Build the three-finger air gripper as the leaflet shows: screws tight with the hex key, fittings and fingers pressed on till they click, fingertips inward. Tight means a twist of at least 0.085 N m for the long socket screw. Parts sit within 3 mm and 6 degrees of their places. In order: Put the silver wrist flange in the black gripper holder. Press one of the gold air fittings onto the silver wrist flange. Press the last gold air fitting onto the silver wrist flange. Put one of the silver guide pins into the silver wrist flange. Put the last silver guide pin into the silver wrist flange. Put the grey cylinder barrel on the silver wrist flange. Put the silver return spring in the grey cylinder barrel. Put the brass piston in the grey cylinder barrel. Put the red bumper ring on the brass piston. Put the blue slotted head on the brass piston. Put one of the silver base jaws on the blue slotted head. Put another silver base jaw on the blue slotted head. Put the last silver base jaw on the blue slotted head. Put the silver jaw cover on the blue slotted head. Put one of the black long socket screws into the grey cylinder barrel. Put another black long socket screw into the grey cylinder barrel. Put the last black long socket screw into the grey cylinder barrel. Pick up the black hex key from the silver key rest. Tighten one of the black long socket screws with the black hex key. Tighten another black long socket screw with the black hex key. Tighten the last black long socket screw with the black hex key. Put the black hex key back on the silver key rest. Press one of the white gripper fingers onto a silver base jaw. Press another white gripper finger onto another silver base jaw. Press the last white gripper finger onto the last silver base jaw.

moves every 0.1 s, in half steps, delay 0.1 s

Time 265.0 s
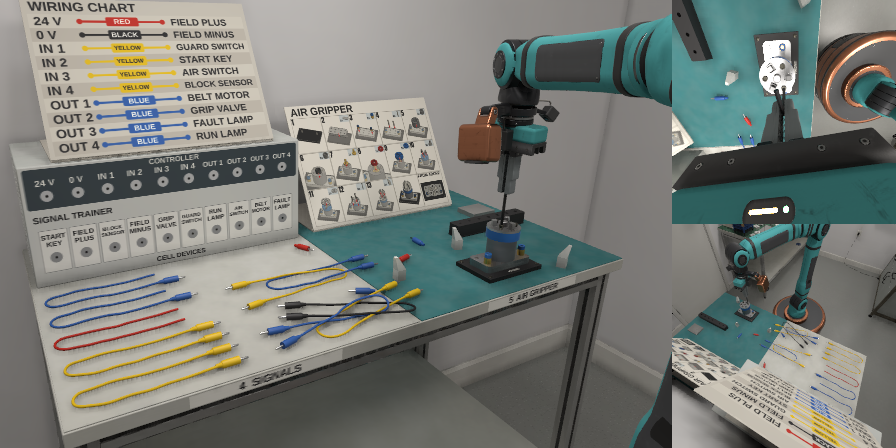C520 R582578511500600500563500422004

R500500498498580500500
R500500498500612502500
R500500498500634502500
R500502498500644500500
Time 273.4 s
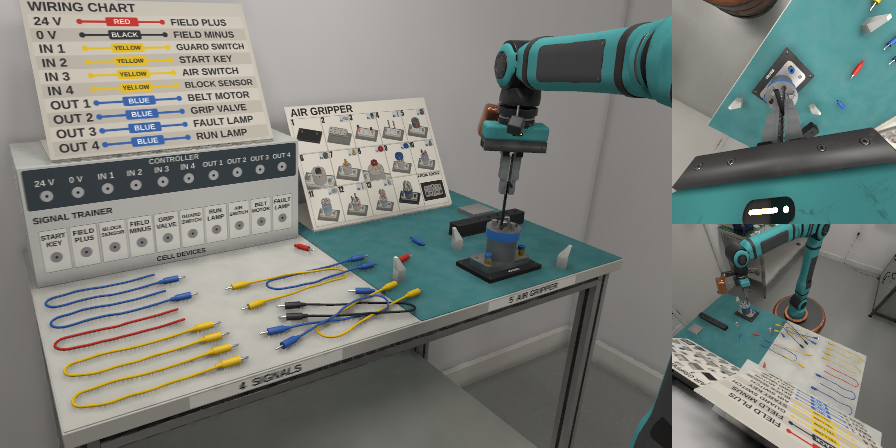C520 R582578511499600501404499528004

R500500498500644500500
R500500498500644500500
R500500498500642500500
R500500498498642500500
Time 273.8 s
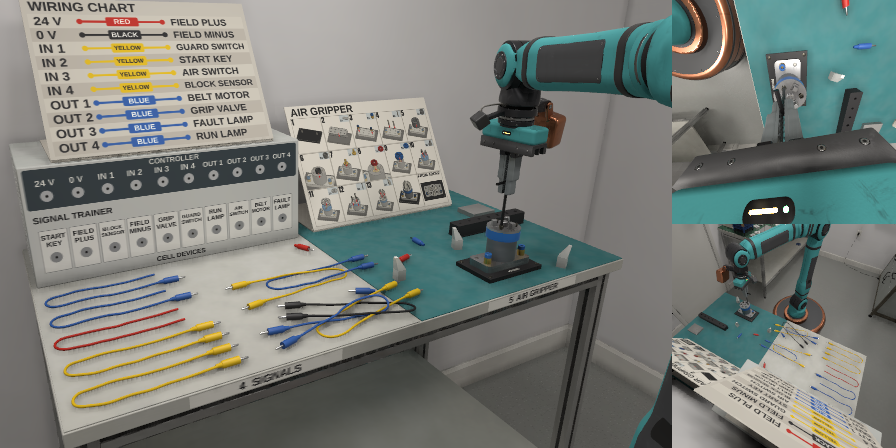C520 R582578511500600501454499589004

R500500498498642500500
R500500498498644500500
R500500496500644500500
R500500496500644500500
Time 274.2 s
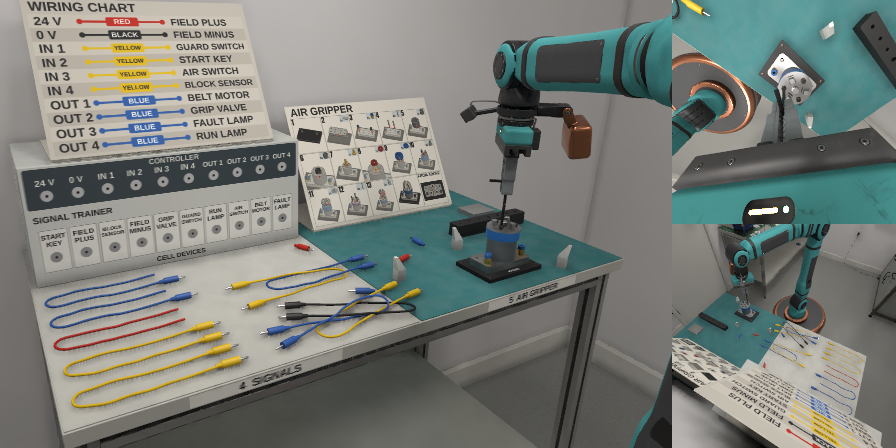C520 R582578511500600501532499595004

R500500496498642500500
R500500498498630500500
R500500498498610500500
R500498498498564500500
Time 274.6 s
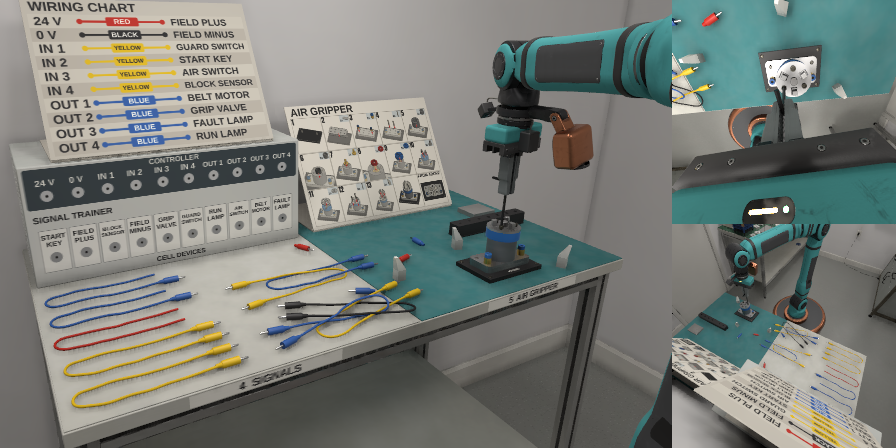C520 R582578511500600501588499548004

R502494498498514500500
R502492498498488500500
R500488498500484500500
R500488496500478500500
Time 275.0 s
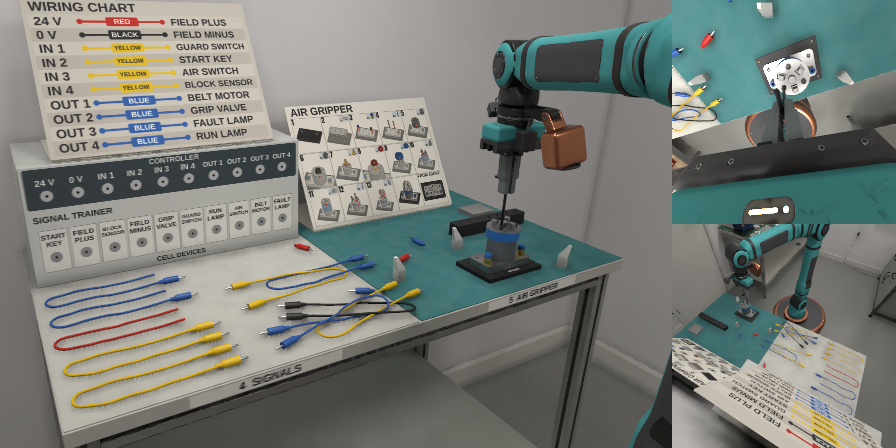C520 R582578511500600500590500544004

R500490496500460500500
R500494498500426500500
R502496498500396500500
R502496500502372500500
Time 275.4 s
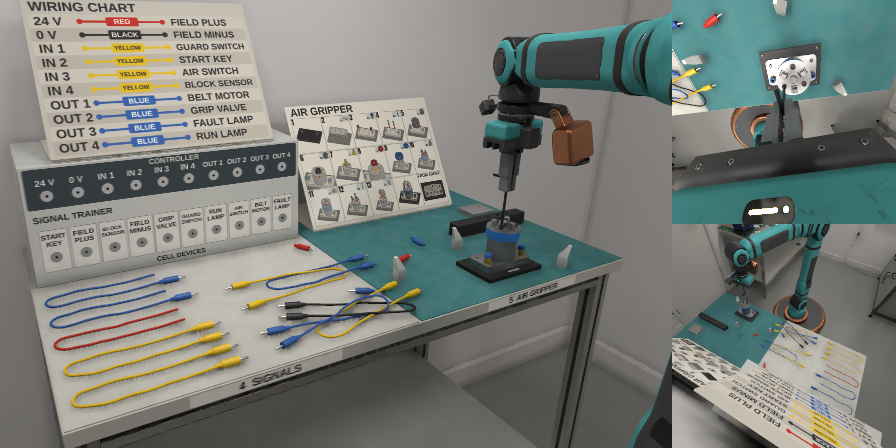C520 R582577511500600500576500565004

R500496498502362498500
R500498498502358498500
R500498498502358498500
R500498498500358500500
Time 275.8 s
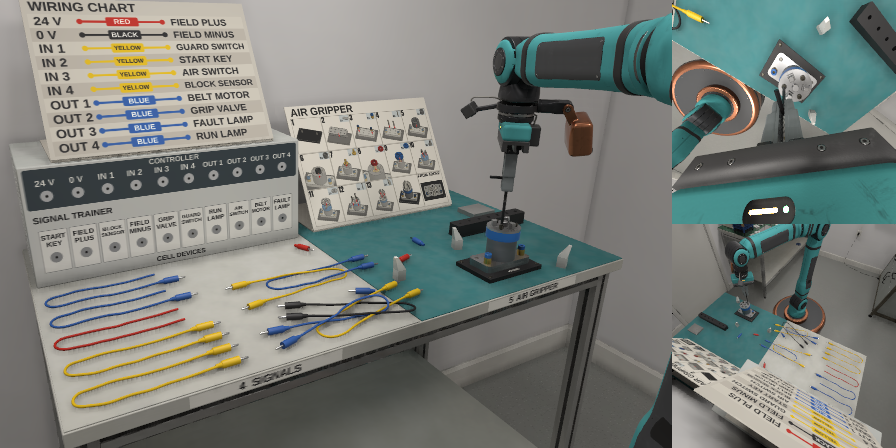C520 R582577511501600500500500600004

R500498498500358500500
R500498498500356500500
R500498498500356500500
R500498498500356500500
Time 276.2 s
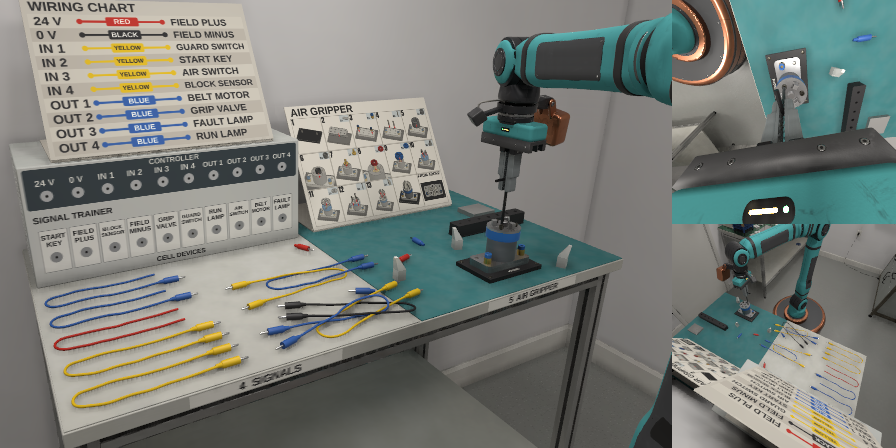C520 R582577511500600500428500569004

R500498498500358502500
R500498498500358502500
R500498498500356502500
R500498498500356500500
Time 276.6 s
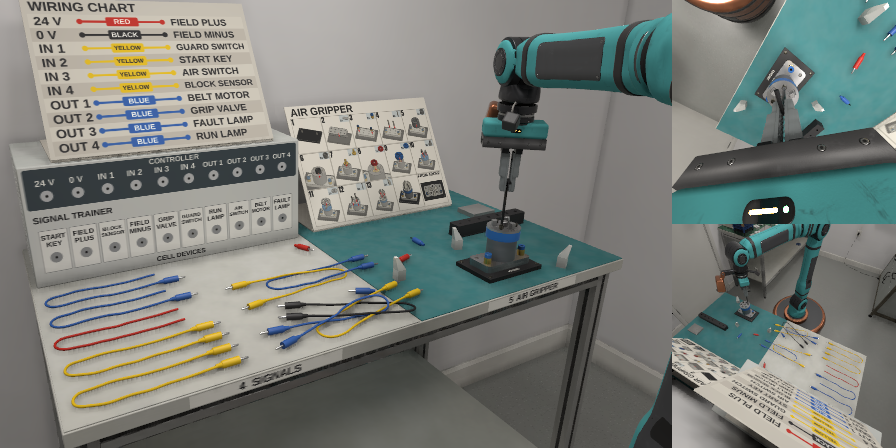C520 R582577511500600500400500496004

R500498498500356500500
R500498498500358500500
R500498498500358502500
R500498498500356502500
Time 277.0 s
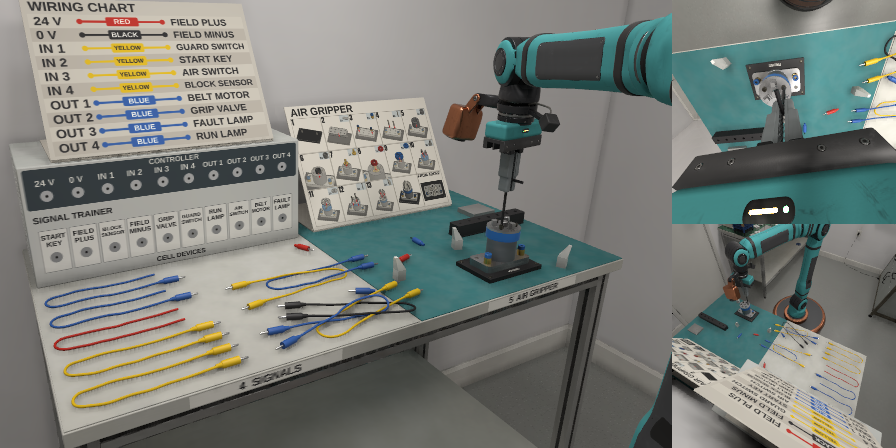C520 R582577511500600500427500432004

R500496498500356500500
R500496498500356500500
R500498498500358500500
R500498498498358500500
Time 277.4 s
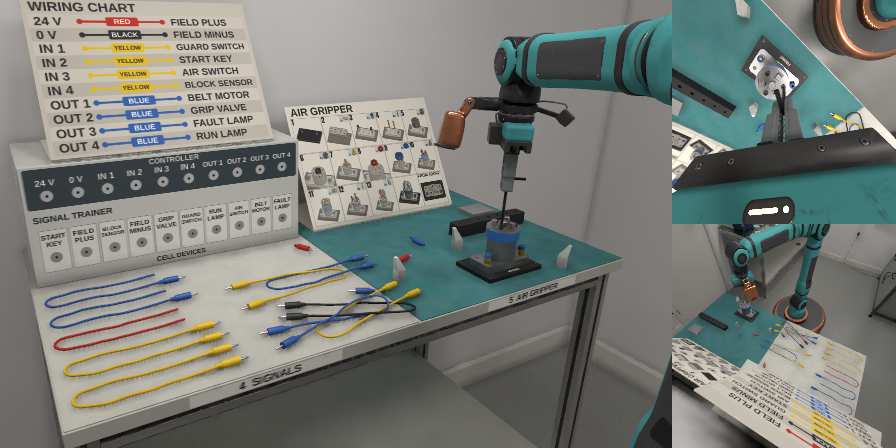C520 R582577511500600500508500400004

R500498498498358500500
R500498498500372498500
R500498498500396498500
R500500498500430500500
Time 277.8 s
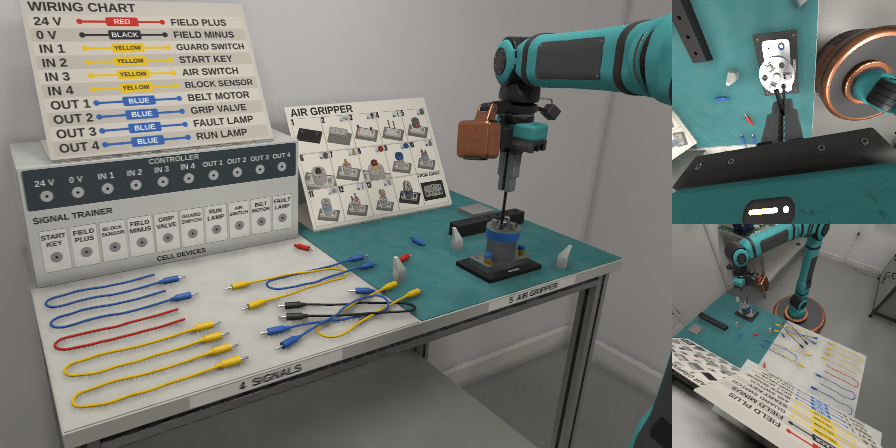C520 R582577511500600500573500431004

R500502498500462500500
R500504498
R500504498
R500504498
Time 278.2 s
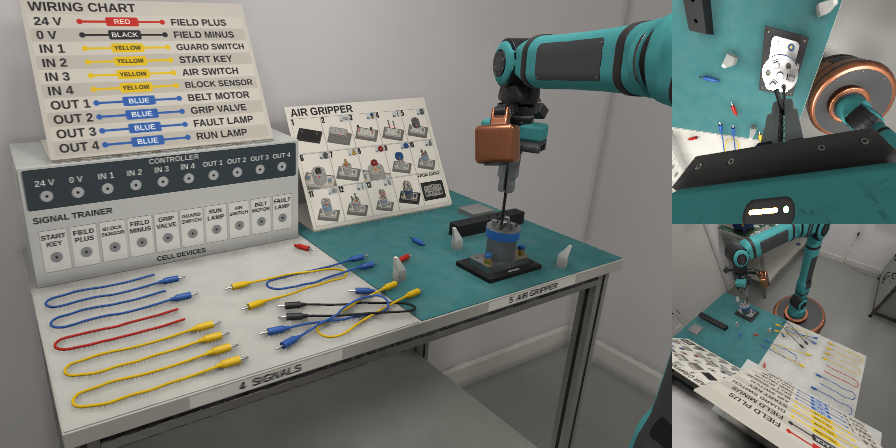C520 R582578511500600500583500444004

R500506498
hold
hold
hold
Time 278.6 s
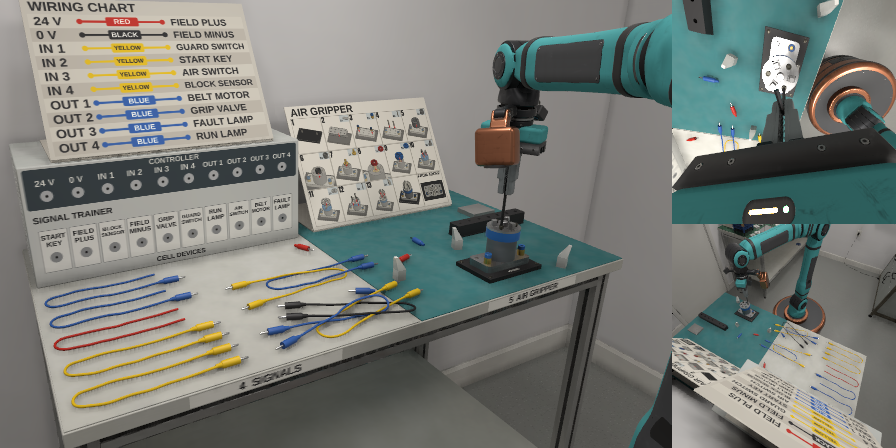C520 R582578511500600500583500444004

R500500498498528500500
R500500498498558500500
R500500498498594502500
R500500498500618502500
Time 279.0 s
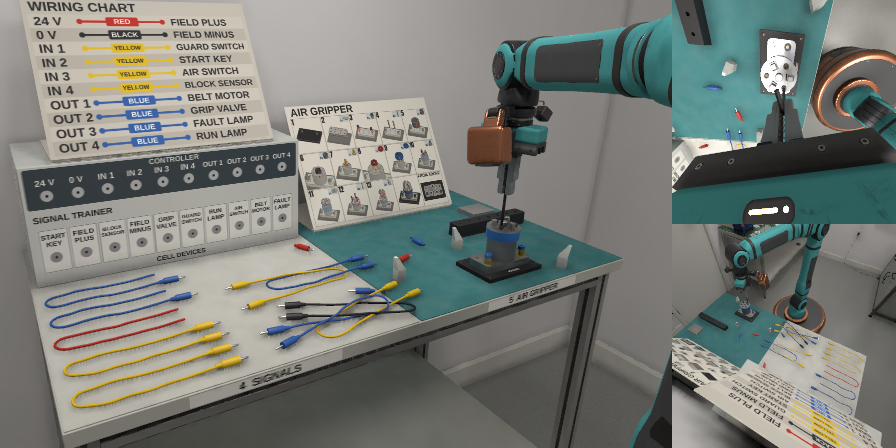C520 R582578511500600499567499426004

R500500498500634502500
R500500498500642500500
R500500498500644500500
R500500498500644500500
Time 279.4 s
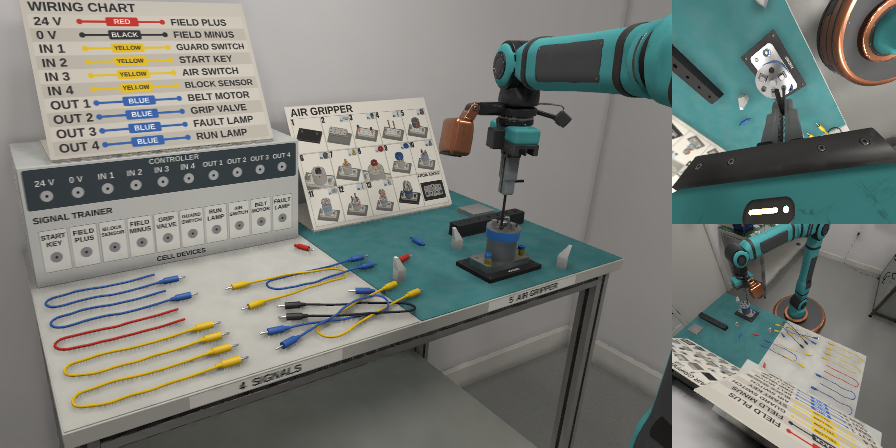C520 R582578511500600499507499400004

R500500498502644500500
R500500498502644500500
R500500498502644500500
R502500498500644500500
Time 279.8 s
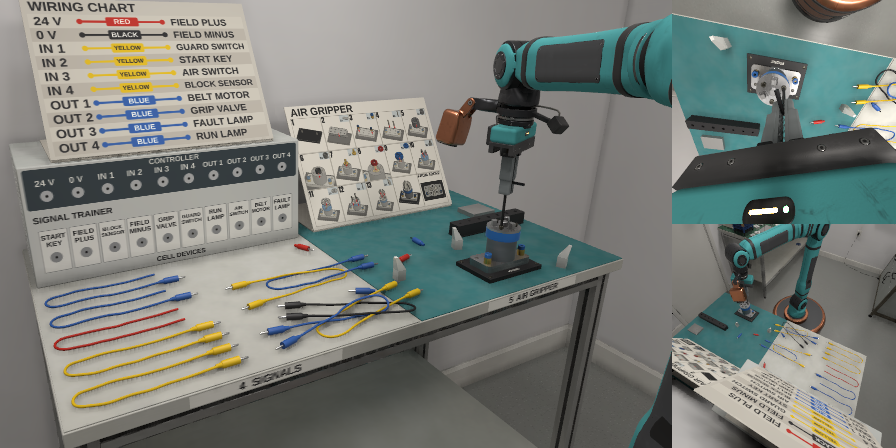C520 R582579511500600500425500433004

R502500498500644500500
R502500498500644500500
R500500498500644498500
R500500498500644498500
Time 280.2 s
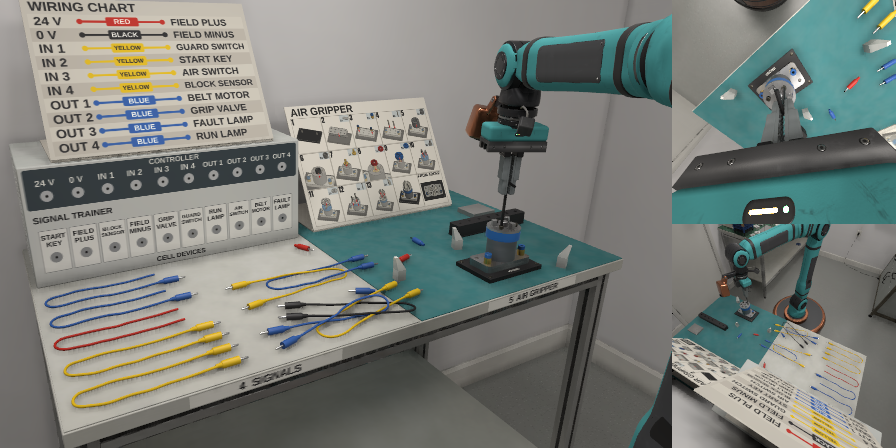C520 R582579511499600500400499508004

R500500496500644498500
R500500496500642500500
R500500496500642500500
R500500496500642500500
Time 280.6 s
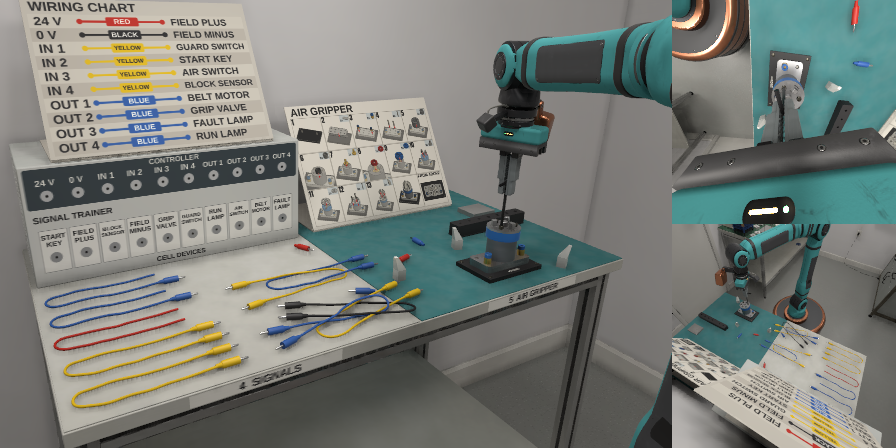C520 R582579511500600501437499577004

R500500498500644500500
R500500498498644500500
R500500498498644500500
R500500498498644500500
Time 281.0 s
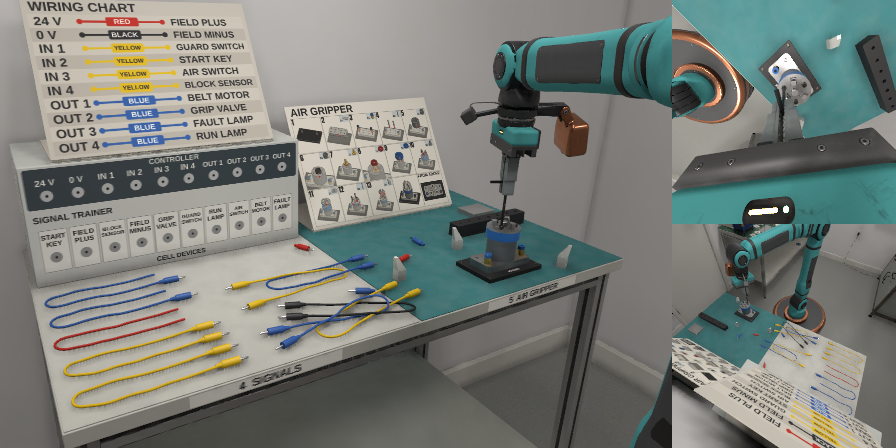C520 R582579511500600501512499599004

R500500496498644500500
R500500496500642500500
R500500498498628500500
R500500498498610500500
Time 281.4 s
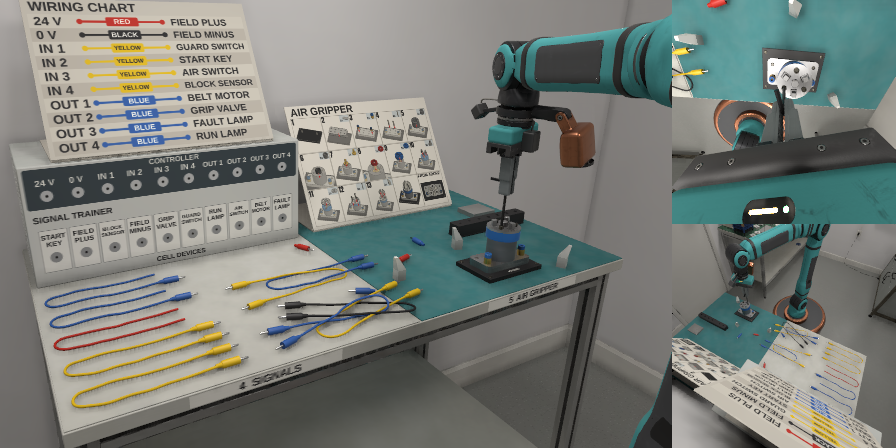C520 R582579511500600501579499561004

R500498498498564500500
R502496498500516500500
R502492498500488500500
R502488498500484500500
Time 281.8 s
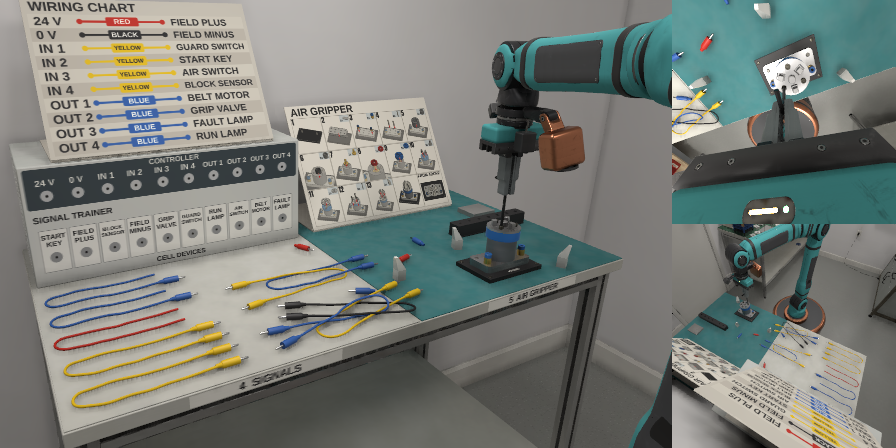C520 R582579511500600500592500540004

R500488498500476500500
R500490498500460500500
R500492498500426500500
R500494498500396500500
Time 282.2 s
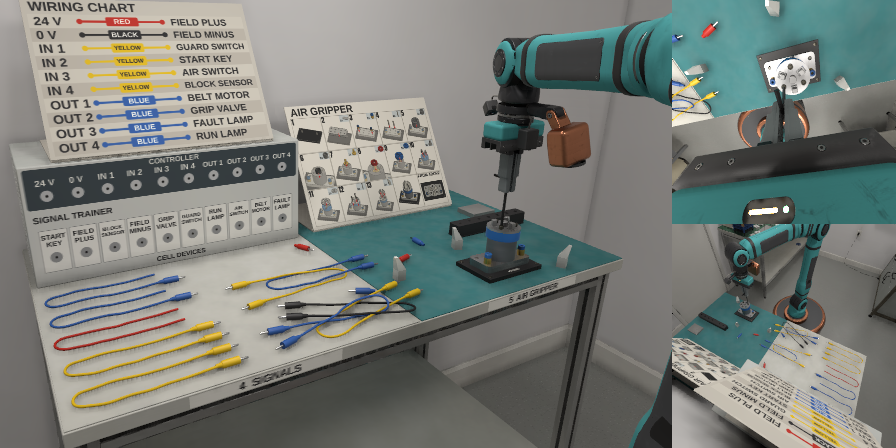C520 R582577511500600500580500559004

R500496498500372498500
R500498498502362498500
R500498498502358500500
R502498498500358500500
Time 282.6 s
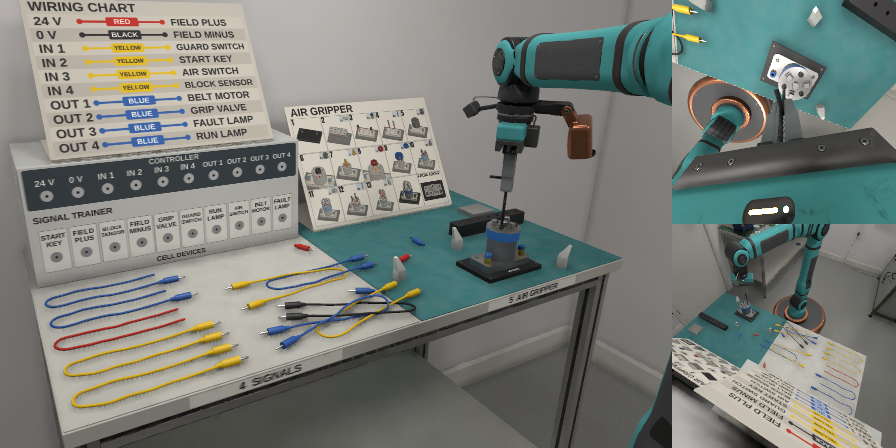C520 R582577511501600500520500598004

R502498498500358500500
R500498498500358500500
R500498498502356500500
R500498498502356500500
